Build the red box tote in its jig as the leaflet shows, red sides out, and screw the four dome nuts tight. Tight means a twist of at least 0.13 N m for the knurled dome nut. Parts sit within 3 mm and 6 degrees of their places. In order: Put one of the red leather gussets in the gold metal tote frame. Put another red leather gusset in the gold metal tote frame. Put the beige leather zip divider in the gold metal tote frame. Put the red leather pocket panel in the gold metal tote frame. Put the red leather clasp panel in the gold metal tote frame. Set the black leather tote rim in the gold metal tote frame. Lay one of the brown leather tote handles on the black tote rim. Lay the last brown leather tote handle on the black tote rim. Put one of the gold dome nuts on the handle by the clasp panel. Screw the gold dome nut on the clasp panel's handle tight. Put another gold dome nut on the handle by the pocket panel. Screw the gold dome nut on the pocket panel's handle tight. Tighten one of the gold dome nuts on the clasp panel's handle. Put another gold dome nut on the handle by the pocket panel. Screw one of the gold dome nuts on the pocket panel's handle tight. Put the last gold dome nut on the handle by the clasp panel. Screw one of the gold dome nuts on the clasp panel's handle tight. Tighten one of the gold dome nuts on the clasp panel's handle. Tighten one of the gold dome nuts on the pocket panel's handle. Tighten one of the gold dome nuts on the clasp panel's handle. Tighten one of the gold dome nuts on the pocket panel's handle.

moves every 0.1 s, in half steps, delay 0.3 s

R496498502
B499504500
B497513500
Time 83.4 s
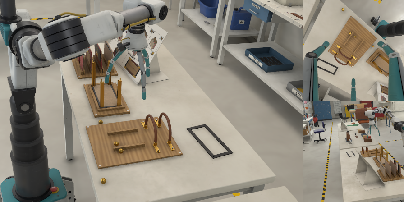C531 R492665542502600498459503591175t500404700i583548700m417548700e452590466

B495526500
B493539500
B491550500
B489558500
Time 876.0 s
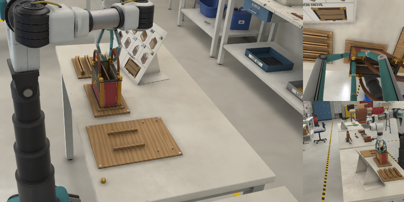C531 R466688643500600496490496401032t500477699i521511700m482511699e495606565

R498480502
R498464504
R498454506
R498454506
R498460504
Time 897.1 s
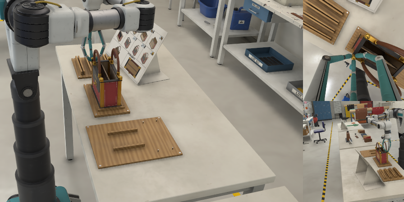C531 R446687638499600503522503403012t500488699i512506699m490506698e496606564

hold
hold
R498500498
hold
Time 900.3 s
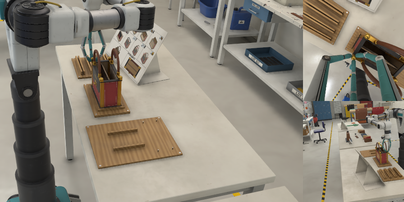C531 R446687638499600503522503402015t500486699i513507699m489507699e496606564

hold
hold
hold
hold
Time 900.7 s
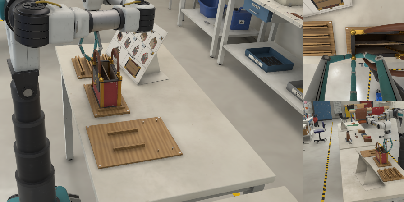C531 R447687637500600503474503403013t500487699i512507699m490506698e496607564

R498498498500502500500t500504499i496497499m503498499
Rt500501500i500500501m501500500
Rt500499500i501501500m499501500
R498498498500494500500t500498500i501501500m498501500
R498500500500458498500t500498499i502501499
R498500500500416498500t500498500i502502500m497501500
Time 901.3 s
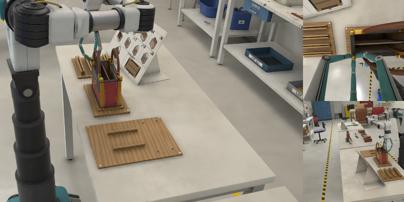C531 R447687636500600503472503404015t500486699i513507700m489506699e496607564

R498498500500382500500t500497500i503502500m497502500
R496498500500366500500t500497500m496502500
R498498500500362500500t500497500i502501500m497502500
R496500500500368500500t500502500i498499500m501499500
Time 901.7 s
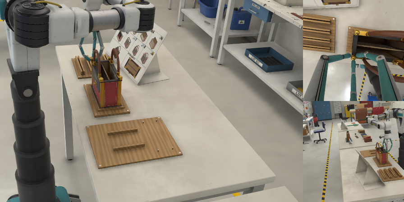C531 R447687637500600503498503400020t500483699i515509699m487507699e496606564

R496498500500404500500t500504500i496498500m503498500
R496498500500446500500
Rt500504500i496498500m503499500
R498500500500502500500t500499500i499499500m500501500
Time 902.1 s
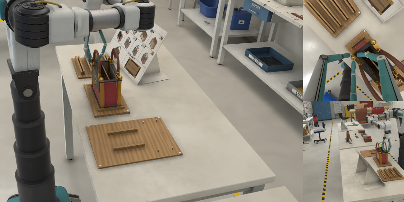C531 R445687639498600502567503426023t500482699i516509699m484509699e496605564

R498500500500542500500t500503499i494496498m504498499
R498500500500586500500t500507498i489494496m509494497
R498500500500618500500t500506498i491495496m507495497
R496498500500632500500t500503499i493497497m504497498
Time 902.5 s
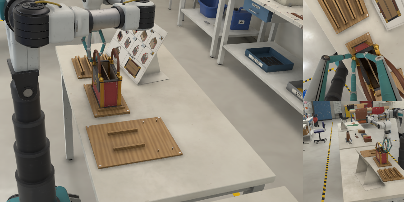C531 R445687639498600502576503435017t500485699i513508700m487508699e496605564

R496498500500636500500t500504499i491497497m506496498
R496498500500630500500t500504499i493498498m505497499
R498498500500596500500t500501500i497499500m502499500
Rt500499500i501500500m499500500
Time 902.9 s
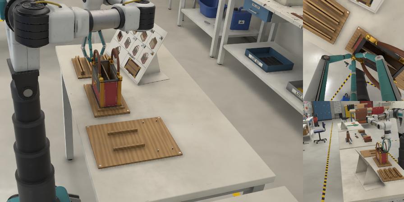C531 R447688638499600503524503403014t500486698i513506699m489507698e496606564

R498498500500522500500t500499500i501501500m498501500
R498498500500500500500t500498500i501502500
R498498500500460500500t500498500i502502500m498501500
R498498500500416498500t500497500m497501500
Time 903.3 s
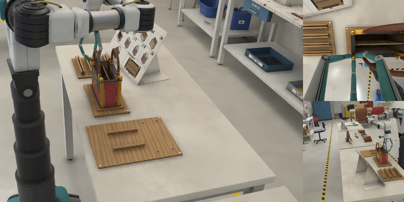C531 R447688636500600503474503404016t500485699i514505699m489507699e496606564

R498498500500382498500i503502500m497502500
R496498500500366498500t500497500i502502500m497502500
R496498500500362500500
R496500500500368500500t500501501i497500500m501499501
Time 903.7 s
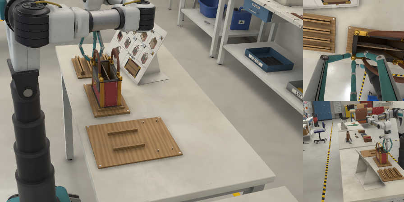C531 R447687637499600503498503400022t500483699i516507699m486508699e496606564

R498500500500404500500t500503501i496499501m502498501
Rt500504500i496498500m503498500
R498498500t500505500i496498500m504497500
R496498500500502500500t500504499i496497499m505497499
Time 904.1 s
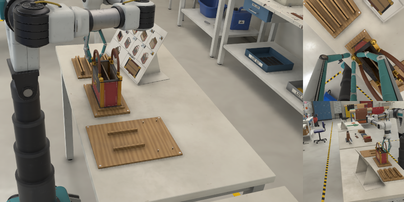C531 R445687639498600502567503426024t500481699i516509699m484509699e496605564

R496498500500542500500t500507498i491495497m509495497
R496498500500584500500t500509496i487492494m512493495
R496498500500618500500t500507497i489494495m508495496
R496498500500632500500t500506498m507495497
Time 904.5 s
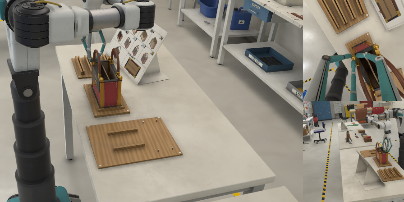C531 R445688639498600502576503435015t500486699i513507700m488507699e496605564

R498498500500636500500i490495496
R498498500500630500500t500505498i492496497m505496498
R498498500500596500500t500502499i497499499m502499499
R498496500500556500500t500499500i501500500m500501500
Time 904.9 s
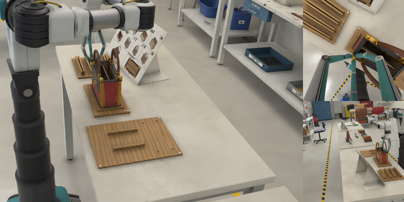C531 R446688638499600503524503403013t500487698i512507699m490506698e496605564

Rt500499500i501501500m499501500
R498498500500500500500t500498500i502501500m498501500
R498498498500458500500t500498500i502502500m498501500
R498500500500414500500t500497500i503502500m497501500
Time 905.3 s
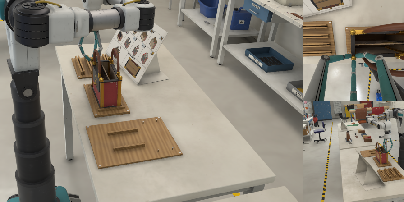C531 R447688636500600503473503404016t500485699i513507699m489507699e496606564

R496498500500382500500m496502500
R496498500500366498500t500498500i502501500
R496498500500362498500t500498501m497502501
R496498500500368500500t500501501i498499500m501499501
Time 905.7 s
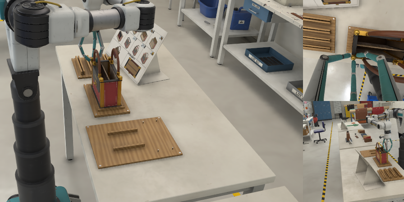C531 R447688637499600503499503400022t500482699i516509699m486508699e496606564

R498500500500404500500t500503501i496498501m503498501
Rt500505500i496498500
Rt500505500i496498500m504497500
R498498500500502500500t500504499i495498499m505497499
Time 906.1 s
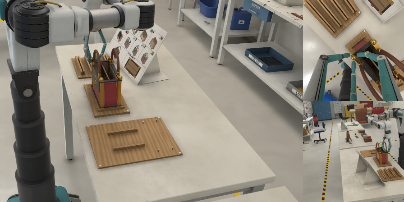C531 R445687639498600502567503426024t500481700i516509699m484509699e496605564

R498498500500542500500t500507497i490495496m509495496
R498498500500584500500t500508497i489494496m510494496
R498498500500618500500
R498498500500632500500i489495496
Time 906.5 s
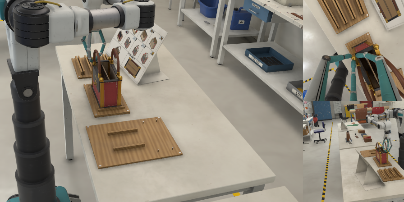C531 R445688639498600502576503435015t500486699i513507700m488507700e496604564

R498498500500636500500
R498498500500630500500t500508497i487495495m510494496
R498498498500596500500t500509497i485495495m511493496
Rt500511496i484494494m513492494
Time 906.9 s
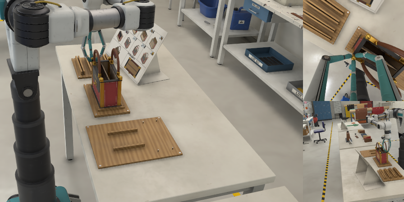C531 R446688638499600503524503403013t500487699i513505699m489506699e496605564

Rt500507498i489497497m508495497
Rt500508497i488496496m510495496
Rt500509497i486495495m512494495
Rt500511496i485494494m514493494
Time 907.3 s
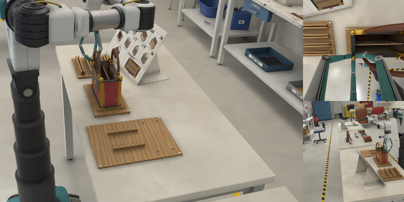C531 R447688636500600503474503403012t500487699i512505699m489505699e496606564

R496498498500500500500t500505498i492497497m507496497
Rt500499500i500500501m500500501
R496498498500502500500i501501500m499501500
Rt500499500i501501500m498501500
R498498500500478500500t500499500i502502500m498501500
R498498500500436500500t500498500i502502500m497502500
R498498500500396500500t500496500i503502500m497502500
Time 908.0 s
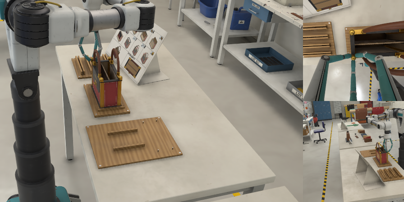C531 R447688636500600503472503404015t500485699i513506699m488506699e496606564

R498498500500372500500t500497500m497502500
R498498500500364498500i502502500
R498498500500360498500t500499500m498501500
R498498500500384498500t500503500i496499500m504499500
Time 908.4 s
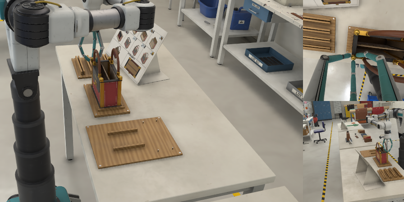C531 R447688637499600503498503400021t500483699i516508699m485508699e496605564

R498498500500426500500m504499500
hold
Rt500503500i496498500m503498500
R498500500500522500500t500503500
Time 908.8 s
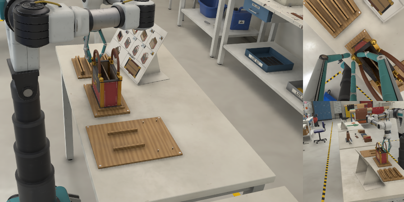C531 R445687639498600502567503426025t500481699i517509699m484509699e496604564

R496500500500564500500t500499500i499500499m500499500
R496500500500602500500t500502499i494497498m504497498
R496498500500626500500t500506498i489494496m510494496e500514498
R496498500500634500500t500508498i488494496m510494496
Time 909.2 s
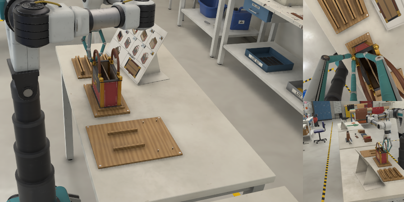C531 R445687639498600502576503435016t500486699i513507700m488507699e496604564

R496498500500638500500t500508497i487494495m511493495
R496498500500616500500t500504499i494498498m505496498
R496498500500574500500t500499500i500501500m499500500
R498498500500536500500i501501500m498500500
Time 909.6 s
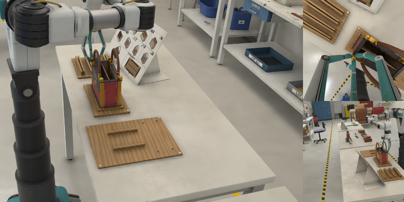C531 R447688638499600503524503403013t500486698i512505699m490507698e496606564

R498498500t500498500i501502500m497501500
R498498500500482500500t500498500i501502500
R498498500500436500500t500497500i502502500m497501500
R498498500500396498500i503502500m497502500
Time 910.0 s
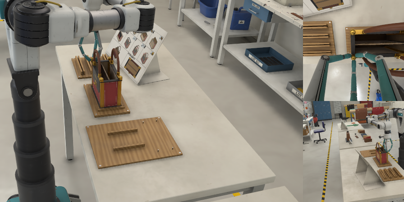C531 R447688636500600503474503404016t500485699i514506699m489508699e496607564

R498498500500372498500t500498500i503502500m496502500
R496498500500364498500t500498501m497501501
R496498502500360500500
R496498502500384500500t500503501i496498501m502498501
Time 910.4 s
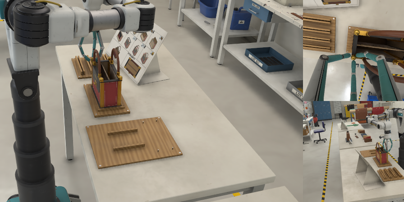C531 R447688637499600503498503400022t500482699i516508699m486509698e496606564

R498500500500426500500t500505500i496498500m504498500
Rt500505500i496498500m504498500
Rt500504500i496498500m504498500
R498498500500522500500t500504498i494497498m505497498
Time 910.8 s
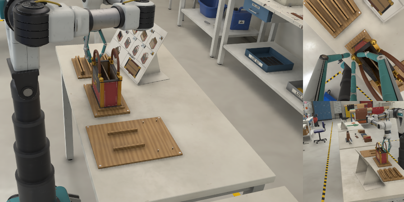C531 R445687639498600502567503426026t500481700i517509699m483510699e496605564

R496498500500564500500t500508497i489494496m510494496
R496498500500604500500t500506497i491495496m507496497
R496498500500626500500t500507498i489495496m507495497
R496498500500634500500i488495496m507495497
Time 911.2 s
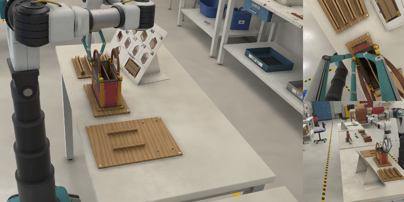C531 R445688639498600502576503435015t500486700i513507700m488507699e496605564

R496498500500636500500
R496498500500614500500t500504499i494498498m504498499
R498498500500574500500t500500499i501500500m500501500
R498498500500536500500t500499500m499501500
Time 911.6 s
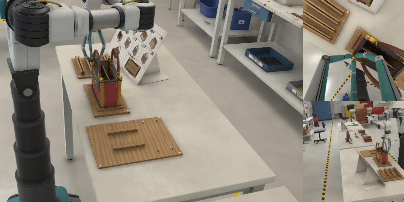C531 R446688638499600503524503403013t500487699i513506699m490506698e496605564

R498498500500514500500t500498500i501501500m498501500
R498498500500482500500t500498500i501502500m497501500
R498498500500438500500t500497500i502502500m497501500
R498498500500396500500t500497500i503502500m497501500
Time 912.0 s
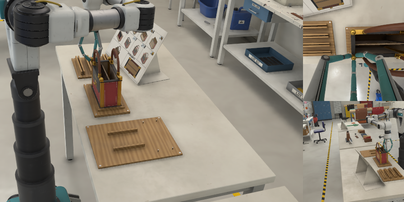C531 R447688636500600503474503403016t500486698i514506699m489508698e496606564

R498498500500372500500t500497501i503502500m497501501
R498498500500362500500m497501501
R498498500500360500500t500498501
R496498500500384500500t500505500i495498500m504498500
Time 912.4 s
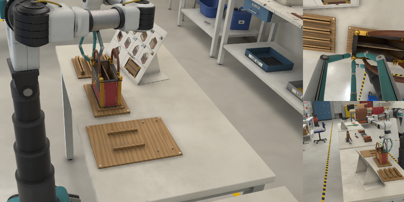C531 R447688637499600503498503400022t500482699i516508699m486509698e496606564

R496500500500426500500i495498500m504498500
Rt500506500m504498500
Rt500501500
R498498500500522500500t500505498i493496498m506496498
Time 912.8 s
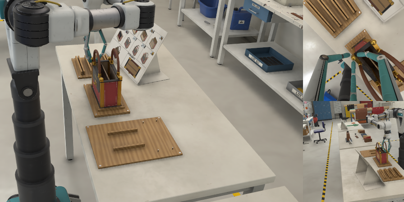C531 R445687639498600502567503426025t500481700i517509699m484509699e496605564

R498498500500564500500t500508497i488494496m511494496
R498498500500604500500t500508497i489494496
R498498498500626500500t500508498i489495496m510494496
R498498498500634500500
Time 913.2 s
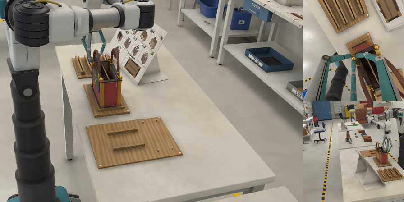C531 R445688639497600501576503435016t500486699i513507699m488507699e496605564

R498498498500636500500i487496496m510493496
R498498500500616500500t500510497i485496495m511492496
R498498498500574498500t500511496i484495494m512491495
R498498498500536498500t500512496i484495494m513492495
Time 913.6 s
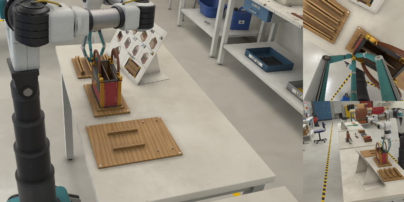C531 R446688638498600503524503403013t500487699i513505699m490507699e496605564

hold
hold
hold
Rt500509497i488496496m511494496
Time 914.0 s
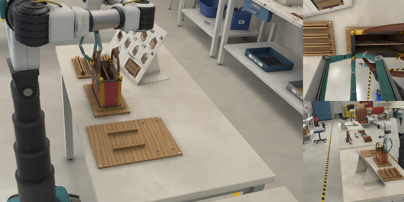C531 R447688636500600503474503404012t500488699i512505699m489505699e496606564

Rt500503499i496499499m504498499
R498498498500500500500t500499500i501500500m499500500
R498498500500494500500t500499500i501501500m499501500
R498498500500458500500t500499500i501501500m498501500
R498498500500414500500t500498500i502502500m498501500
R498498500500380500500t500495500i504503500m496502500
R496498500498366500500t500495500i503503500m496503500
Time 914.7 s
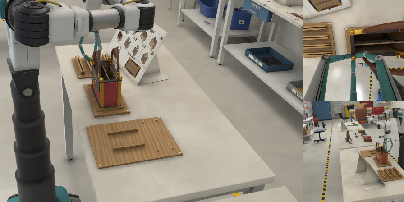C531 R447688636501600503473503404016t500486699i514505699m488506699e496606564

R496498500498362500500
R496498500500368500500t500503500i497500500m503499500
R498498500500404500500i496498500
Rt500504500i496498500
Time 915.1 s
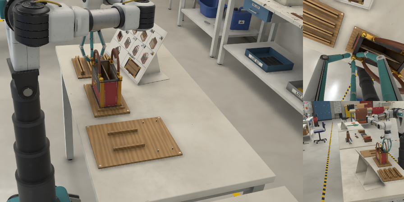C531 R446688638499600503526503404025t500481699i517508699m484509699e496605564

Rt500504500i496498500m503498500
R498498500500502500500t500503499i496498499m504498499
R496498500500542500500t500507498i491495497m509495497
R496500498500584500500t500509497i487493495m513493495
